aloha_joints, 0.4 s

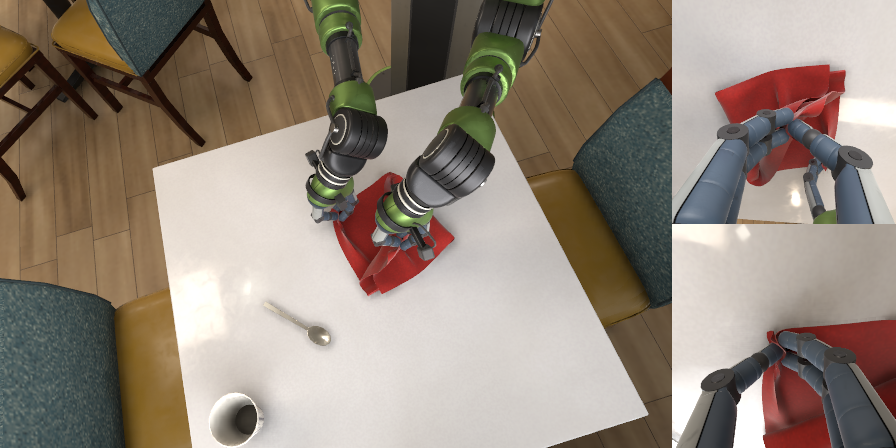R joints -36 29 61 -36 -74 -111, 588 79 17, -2 1 -100, -88 47 2, 0, tips 0 -10 145, 12 4 147, -12 3 147. L joints 7 17 93 29 -83 133, 610 232 103, 0 1 -100, 73 -69 0, 0, tips 0 13 145, 12 1 146, -12 -1 146. Torso joints 607. Camera 886 342 879, -29 -27 -92, -48 87 -10
[0.120, 0.301, 1.631, 0.514, -1.456, 2.328, 0.00, 0.000, 0.013, 0.145, 0.012, 0.001, 0.146, -0.012, -0.001, 0.146, -0.634, 0.503, 1.073, -0.627, -1.299, -1.930, 0.00, 0.000, -0.010, 0.145, 0.012, 0.004, 0.147, -0.012, 0.003, 0.147, 0.607]

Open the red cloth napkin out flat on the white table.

[0.120, 0.302, 1.630, 0.514, -1.457, 2.328, 0.00, 0.000, 0.011, 0.144, 0.012, 0.003, 0.145, -0.012, 0.000, 0.145, -0.633, 0.503, 1.059, -0.627, -1.292, -1.925, 0.00, 0.000, 0.007, 0.138, 0.012, -0.006, 0.141, -0.012, -0.008, 0.142, 0.607]
